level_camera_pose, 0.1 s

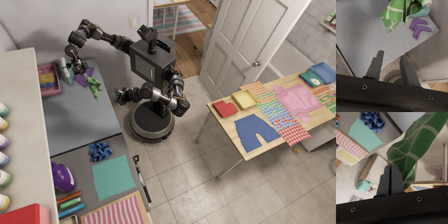R -436 972 863, 39 81 -44, 14 42 89, 2. L -254 1025 791, -70 62 36, 33 -17 93, 32. Base. Camera 2238, 8 83 56, 100 -9 0
R391743466539581456514542589002 L436756448430562536533483593032 B500500500

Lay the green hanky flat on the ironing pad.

R391744465543581459504543590003 L431751449428556541537481591032
